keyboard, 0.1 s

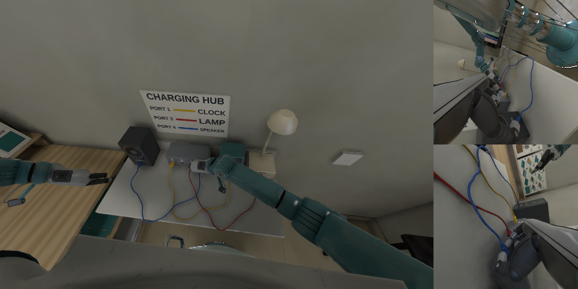R -75 603 354, -1 86 51, -99 -8 11, 6, tips 19 31 107, 18 60 108, 6 45 62. L -426 493 247, 10 86 49, -99 4 13, 40, tips 16 -9 115, 15 -84 116, 6 -44 74. Base. Camera 632, 0 77 63, 100 0 0

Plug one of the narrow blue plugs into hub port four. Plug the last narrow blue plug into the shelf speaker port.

R> a1 s2 j1 z2 thumb -1 1 -1 L> x1
